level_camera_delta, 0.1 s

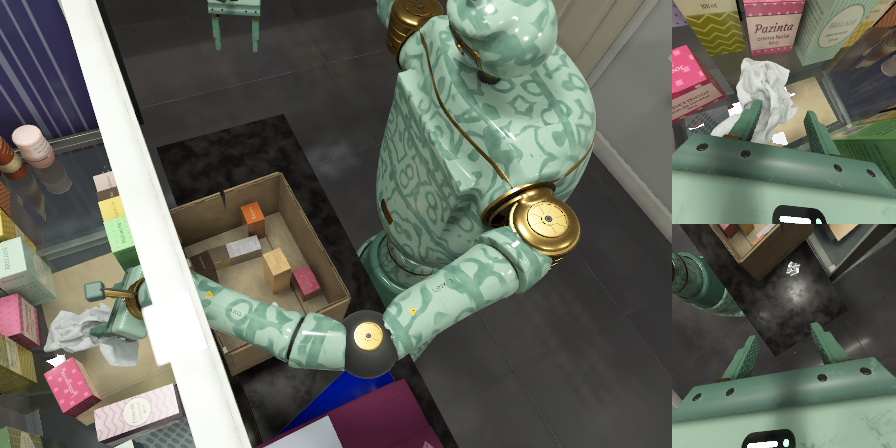R -140 782 912, 2 94 -33, -100 1 -5, 72. L -303 838 283, -70 71 6, 10 1 100, 60. Base. Camera 1171, 10 86 50, 99 -11 0

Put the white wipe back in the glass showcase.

R500500500 L501499500 B500500500
